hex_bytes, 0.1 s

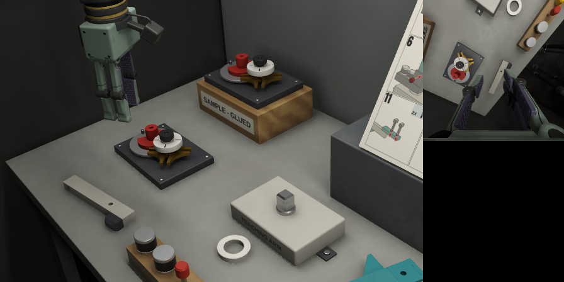R -189 454 838, -1 100 0, -36 -1 -93, 41. Base. Camera 664, -6 54 84, 99 10 0

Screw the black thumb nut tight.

done
